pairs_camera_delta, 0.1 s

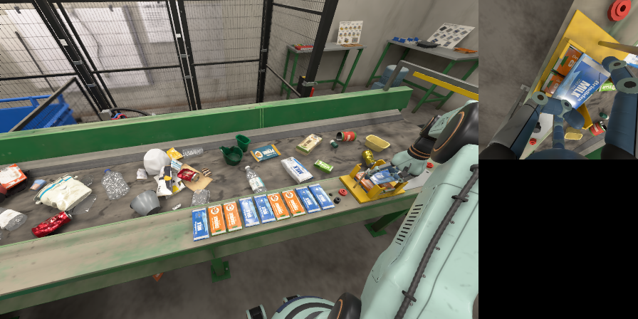R 605 88 694, -1 70 71, -23 -69 68, 102, tips 0 26 96, 71 38 145, -60 36 147. Base. Camera 639, 0 -70 -71

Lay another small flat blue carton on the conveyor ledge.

position x=-2 y=-32 z=-33 rotation rx=+0.0 ry=-0.1 rz=+0.1 grip=-15 thumb thumb_x=+0 thumb_y=-1 thumb_z=+0 index index_x=-7 index_y=-1 index_z=+2 middle middle_x=+8 middle_y=-1 middle_z=+1
